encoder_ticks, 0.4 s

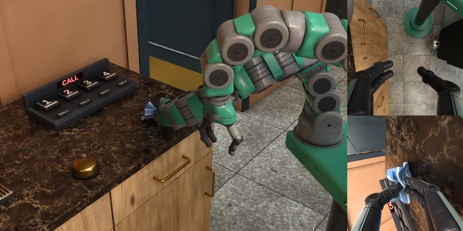R joints 17 11 -30 21 -11 23 -60, 611 -395 47, 0 -87 -50, 15 49 -86, 0, tips 0 -11 146, 12 4 146, -12 4 146. L joints -24 9 6 13 -6 35 -44, 573 61 203, -12 -7 -99, -49 87 0, 50, tips 0 35 146, 12 -33 146, -12 -33 147. Camera 991 962 907, -26 -81 -53, -95 31 -1
2244,2171,1709,2285,1922,2304,1366,0,0,-11,146,12,4,146,-12,4,146,1780,2152,2121,2193,1981,2451,1549,50,0,35,146,12,-33,146,-12,-33,147

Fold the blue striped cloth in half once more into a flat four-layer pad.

2224,2177,1705,2280,1934,2315,1380,0,0,-2,142,12,-2,144,-12,-3,144,1780,2152,2121,2193,1981,2451,1549,51,0,34,146,12,-33,146,-12,-34,147
